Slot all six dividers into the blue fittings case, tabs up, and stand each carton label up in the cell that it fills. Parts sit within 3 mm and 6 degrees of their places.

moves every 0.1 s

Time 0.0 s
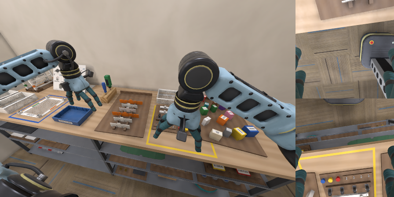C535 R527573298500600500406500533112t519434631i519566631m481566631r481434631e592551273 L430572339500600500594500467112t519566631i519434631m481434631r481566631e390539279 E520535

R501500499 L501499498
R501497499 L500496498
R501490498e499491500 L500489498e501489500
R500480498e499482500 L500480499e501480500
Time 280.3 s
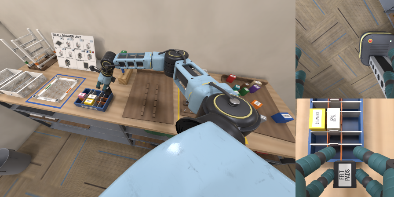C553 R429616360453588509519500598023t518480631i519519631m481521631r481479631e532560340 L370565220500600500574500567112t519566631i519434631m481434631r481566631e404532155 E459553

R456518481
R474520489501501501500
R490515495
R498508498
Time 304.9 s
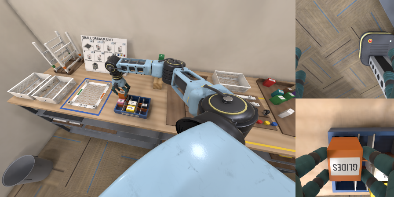C553 R459630361500600499598500481039t518473630i519528631m481528631r481473631e532569338 L370565220500600500574500567112t519566631i519434631m481434631r481566631e404532155 E459553

R501507499
R502506500
R502506500
R502506500
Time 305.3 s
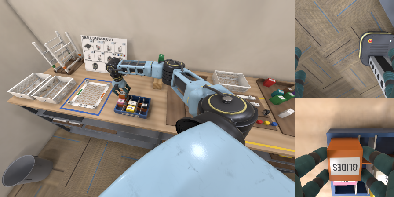C553 R459633361500600499598500481039t518473630i519528631m481528631r481473631e532570338 L370565220500600500574500567112t519566631i519434631m481434631r481566631e404532155 E459553

R501506500
R501506499
R501506499
R501507499
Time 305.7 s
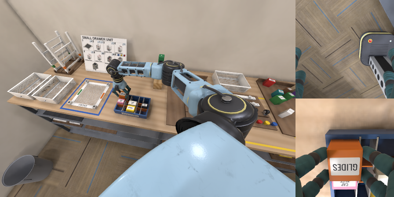C553 R459636361500600499598500481039t518473630i519528631m481528631r481473631e531571338 L370565220500600500574500567112t519566631i519434631m481434631r481566631e404532155 E459553

R501507500
R501507500
R501506499
R501506499
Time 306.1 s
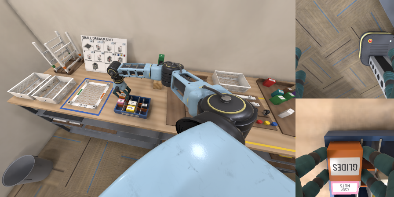C553 R459638361500600499598500481039t518473630i519528631m481528631r481473631e531572337 L370565220500600500574500567112t519566631i519434631m481434631r481566631e404532155 E459553

R502506500
R502506500
hold
hold
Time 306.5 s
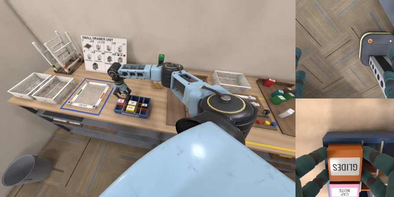C553 R459640361500600499598500481039t518473630i519528631m481528631r481473631e531573337 L370565220500600500574500567112t519566631i519434631m481434631r481566631e404532155 E459553

hold
R501500500t500510498i500482495m500482495r500517495
Rt500503500i500495499m500495499r500505499
Rt500499500i500501500m500501500r500499500
Rt500497500i500503500m500503500r500497500
Rt500495500i500505500m500505500r500494500
Rt500488500i500512500m500512500r500488500
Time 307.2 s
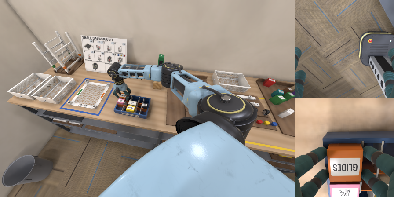C553 R459640361500600499598500481047t518468630i519532631m481532631r481468631e530573337 L370565220500600500574500567112t519566631i519434631m481434631r481566631e404532155 E459553

Rt500490500i500510500m500510500
Ri500507500m500507500r500493500
Ri500502500m500502500
Rt500500501
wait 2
R501499499
R501498499
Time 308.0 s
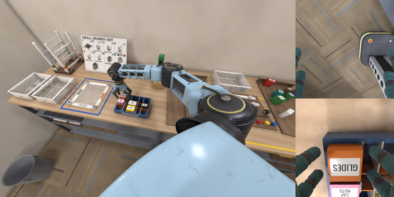C553 R459640361500600499598500481064t518460631i519540631m481540631r481460631e531573337 L370565220500600500574500567112t519566631i519434631m481434631r481566631e404532155 E459553

R501495500
R502486500
R506476499
R524468497
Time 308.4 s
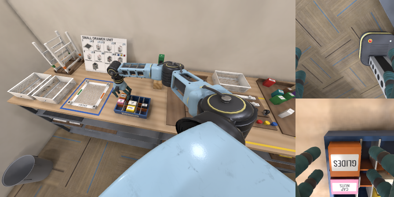C553 R459637361500600500598500480064t518460631i519540631m481540631r481460631e532572338 L370565220500600500574500567112t519566631i519434631m481434631r481566631e404532155 E459553

R544466494
R564474492
R575484491
R581494490
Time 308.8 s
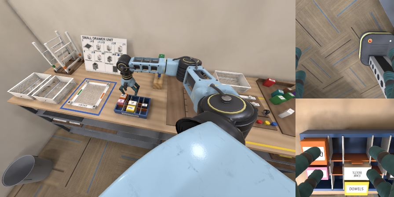C553 R473628360499600501598501480064t518460631i519540631m481540631r481460631e552568340 L370565220501600500574499567112t519566631i519434631m481434631r481566631e404532155 E459553

R582498490
R583500490
R583500489
R581500489
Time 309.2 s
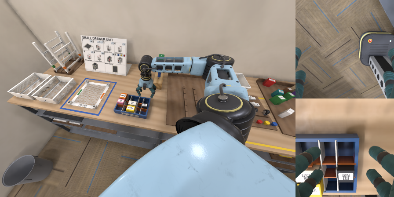C553 R504627356499600500598501481064t518460631i519540631m481540631r481460631e577561333 L370564220500600500574500567112t519566631i519434631m481434631r481566631e404532155 E459553

R575500490
R561500492
R544500494
R525500496
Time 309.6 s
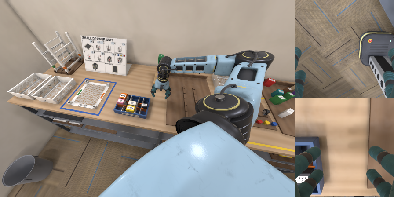C553 R525627354499600500598501481064t518460631i519540631m481540631r481460631e592552323 L370564220500600500574500567112t519566631i519434631m481434631r481566631e404532155 E459553

hold
hold
hold
hold
hold
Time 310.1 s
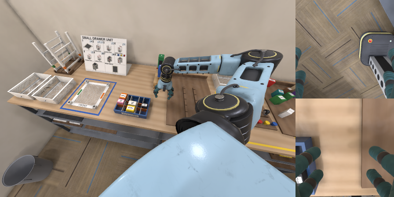C553 R528627353500600499598500481064t518460631i519540631m481540631r481460631e594551321 L370564220500600500574500567112t519566631i519434631m481434631r481566631e404532155 E459553

B498498500
B494495500
B490492500
B486489500
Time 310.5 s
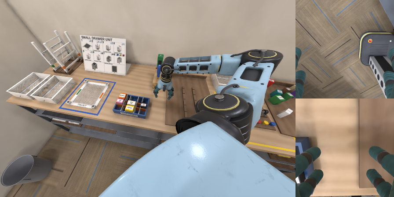C553 R529627353500600499598499481064t518460631i519540631m481540631r481460631e595550321 L370565220501600500574500567112t519566631i519434631m481434631r481566631e405532155 E459553

B483486500
R502500500 B479483500
B475480500
B472477500
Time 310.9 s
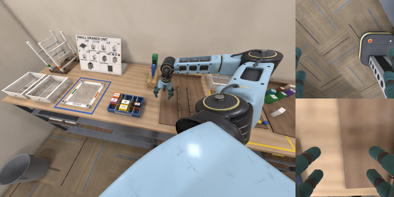C553 R528627353500600499598499481064t518460631i519540631m481540631r481460631e595550321 L370565220500600500574500567112t519566631i519434631m481434631r481566631e405532155 E459553

B468474500
B465472500
B462469501
B459467501
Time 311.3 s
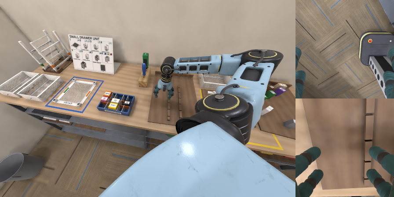C553 R528627353500600499598500481064t518460631i519540631m481540631r481460631e594550321 L370565220500600500574500567112t519566631i519434631m481434631r481566631e404532155 E459553

B456465500
B454463500
B452460500
B450459500
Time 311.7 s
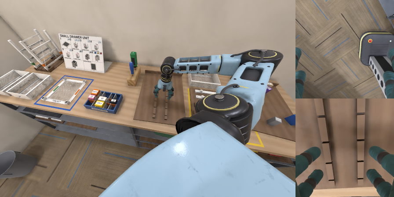C553 R528627353500600499598500481064t518460631i519540631m481540631r481460631e595551321 L370565220500600500574500567112t519566631i519434631m481434631r481566631e404532155 E459553

B448458500
B446456500
B444455500
B443454500
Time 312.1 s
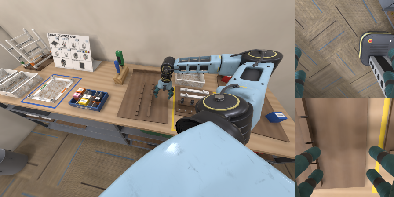C553 R528627353500600499598500481064t518460631i519540631m481540631r481460631e594551321 L370565220500600500574500567112t519566631i519434631m481434631r481566631e404532155 E459553

B443453500
B442453501
B441453501
B441453500
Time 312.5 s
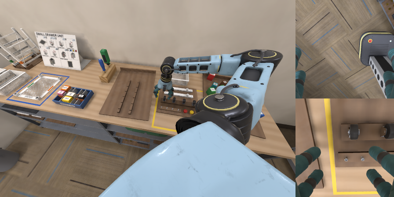C553 R528627353500600499598500481064t518460631i519540631m481540631r481460631e594551321 L370564220500600500574500567112t519566631i519434631m481434631r481566631e404532155 E459553

B442453500
B442453500
B443453500
B444454500
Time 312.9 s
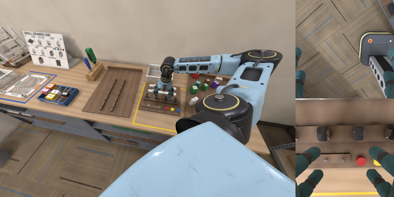C553 R528627354500600499598500481064t518460631i519540631m481540631r481460631e594551321 L370564220500600500574500567112t519566631i519434631m481434631r481566631e404532155 E459553

B445455500
B446457500
B448458501
B450460501
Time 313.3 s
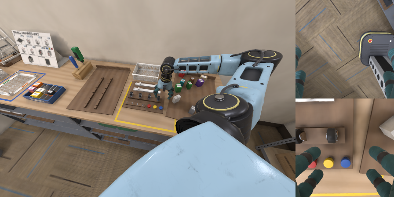C553 R528627354500600499598500481064t518460631i519540631m481540631r481460631e594551321 L370564220500600500574500567112t519566631i519434631m481434631r481566631e404532155 E459553

B452461500
B455463500
B458465500
B460468500
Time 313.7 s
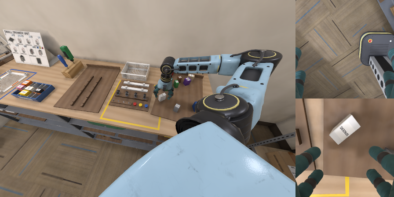C553 R528627354500600499598500481064t518460631i519540631m481540631r481460631e593551322 L370564220500600500574500567112t519566631i519434631m481434631r481566631e403532155 E459553

B462470500
B466472500
B470475500
B473478500
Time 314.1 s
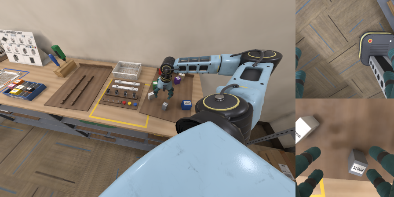C553 R528627354500600499598500481064t518460631i519540631m481540631r481460631e595551322 L370564220500600500574500567112t519566631i519434631m481434631r481566631e405532155 E459553

B476481500
B480484500
B484487500
B487490500
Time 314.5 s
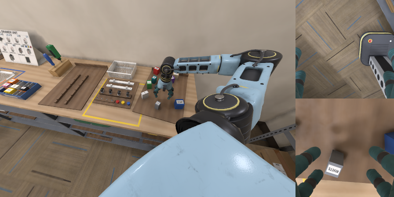C553 R528627354500600499598500481064t518460631i519540631m481540631r481460631e593551322 L370564220500600500574500567112t519566631i519434631m481434631r481566631e403532156 E458553

B491493500
B495496500
hold
hold
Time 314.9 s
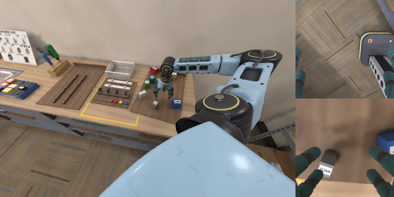C553 R528627354500600499598500481064t518460631i519540631m481540631r481460631e593551322 L370564220500600500574500567112t519566631i519434631m481434631r481566631e403532155 E458553

hold
hold
hold
hold
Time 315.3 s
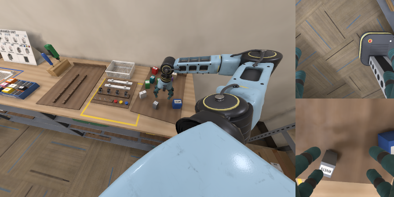C553 R528627353500600499598500481064t518460631i519540631m481540631r481460631e594551321 L370564220500600500574500567112t519566631i519434631m481434631r481566631e404532155 E459553

hold
hold
R509498497502498500500
R519497495504496500500
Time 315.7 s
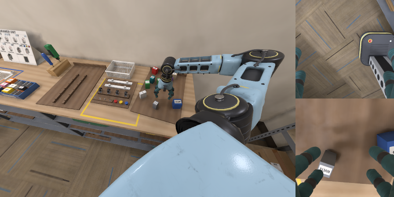C553 R530627353500600500598500482064t518460631i519540631m481540631r481460631e595550321 L370565220500600500574500567112t519566631i519434631m481434631r481566631e404532155 E459553

R535496491507493499500
R547497489509490499500
R554499487510489499500
R554502487510489499500
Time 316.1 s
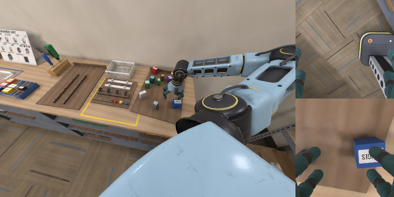C553 R542626351500600510600500491064t518460631i519540631m481540631r481460631e602541309 L370564220500600500574500567112t519566631i519434631m481434631r481566631e404532155 E459553

R544505489508491499500
R531507492505493499500
R516506496
R507503498
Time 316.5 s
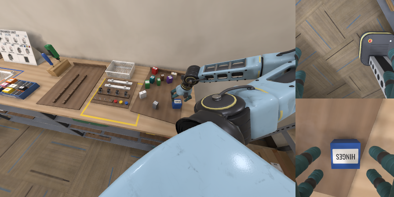C553 R554628348500599517600500500064t518460631i519540631m481540631r481460631e606534300 L370564220500600500574500567112t519566631i519434631m481434631r481566631e404532156 E459553

R503501499500500500500
hold
hold
hold
R499511499
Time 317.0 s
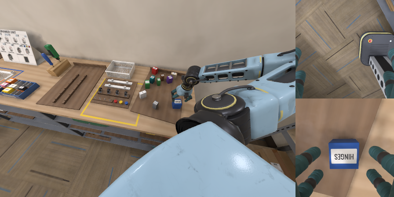C553 R555629348500599517600500500064t518460631i519540631m481540631r481460631e606533299 L370564220500600500574500567112t519566631i519434631m481434631r481566631e404532155 E459553

R498523499e498511512
R498531499
R499530499
R501520499
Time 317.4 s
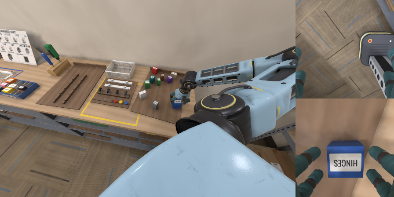C553 R554637348500599517600500500064t518460631i519540631m481540631r481460631e605537304 L370564220500600500574500567112t519566631i519434631m481434631r481566631e404531155 E459553

hold
R501502498
hold
hold
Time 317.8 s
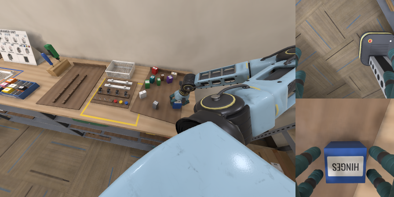C553 R554639348500599517600500500064t518460631i519540631m481540631r481460631e604538305 L370564220500600500574500567112t519566631i519434631m481434631r481566631e404531156 E459553

hold
Rt501504500i500495500m500495500r500505500
hold
Rt500505500i500495500m500495500r500505500
Rt500505500i500495500m500495500r500505500
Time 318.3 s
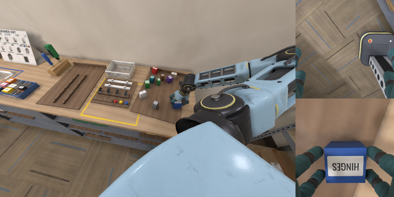C553 R554639348500599517600500500055t519465631i519536631m481536631r481464631e604538305 L370564220500600500574500567112t519566631i519434631m481434631r481566631e404531155 E459553

Rt500505500i500495500m500495500r500505500
Rt500505500i500495500m500495500r500505500
Rt500501500i500499500m500499500r500501500
Rt500507498i500489498m500489498r500510498
Rt500513497i500479496m500480496r500520496
Rt500518495i500473493m500473493r500526493
hold
Rt500516496
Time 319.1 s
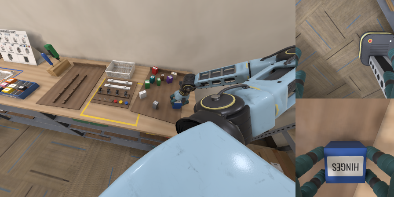C553 R554639348500599517600500500048t519469631i519533631m481533631r481468631e604538305 L370564220500600500574500567112t519566631i519434631m481434631r481566631e404531155 E459553

R500493500
R500482500
R495466501
R485450501500501500500
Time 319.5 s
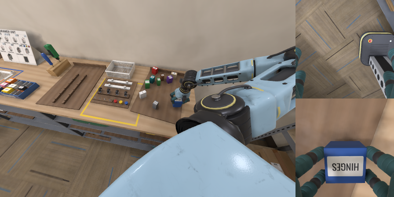C553 R553632348500599517600500500048t519469631i519533631m481533631r481468631e605536303 L370564220500600500574500567112t519566631i519434631m481434631r481566631e404531155 E459553

R468446503500503500500
R450454506500504500500
R434469508500505500500
R425483510500505500500
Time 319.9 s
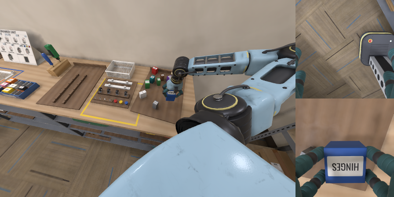C553 R536618351501599517600499495048t519469631i519533631m481533631r481468631e603539308 L370564220500600500574500567112t519566631i519434631m481434631r481566631e404531156 E459553

R420493511500506501500
R419497510500506501500
R419499509501506501500e437548553
R419498508501505501500e428541545
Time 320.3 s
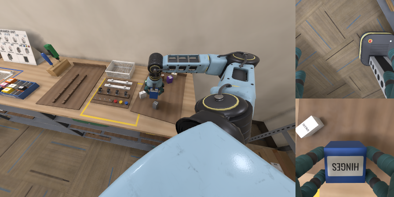C553 R509617354502599516599500488048t519469631i519533631m481533631r481468631e586556328 L370564220500600500574500567112t519566631i519434631m481434631r481566631e404532155 E459553

R420498509501505500500e424532537
R423499509501505500500e424528527
R433500508501505500500e432519518
R448500505501504501500
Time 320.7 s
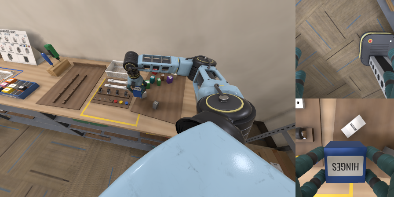C553 R485618357504599516598499482048t519469631i519533631m481533631r481468631e561566338 L370565220500600500574500567112t519566631i519434631m481434631r481566631e404532155 E459553

R466499503
hold
hold
R500500500501500501500
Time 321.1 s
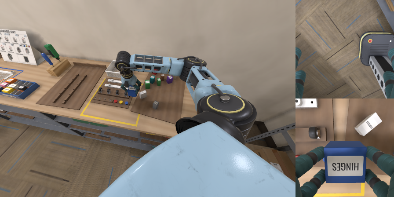C553 R478617357504599517598500481048t519469631i519533631m481533631r481468631e552568340 L370564220500600500574500567112t519566631i519434631m481434631r481566631e404532155 E459553

hold
hold
hold
B502502500
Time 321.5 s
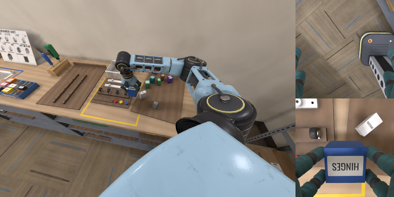C553 R478618357503599517598500481048t519469631i519533631m481533631r481468631e552568340 L370564220500600500574500567112t519566631i519434631m481434631r481566631e404532155 E459553

B506505500
B510508500
B515512500
B519515500
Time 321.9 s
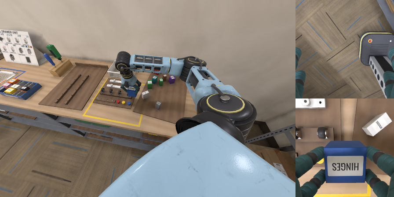C553 R477618358503599517598500481048t519469631i519533631m481533631r481468631e551568340 L370564220500600500574500567112t519566631i519434631m481434631r481566631e403532155 E458553

B523519500
B527522500
B531525499
B534528500
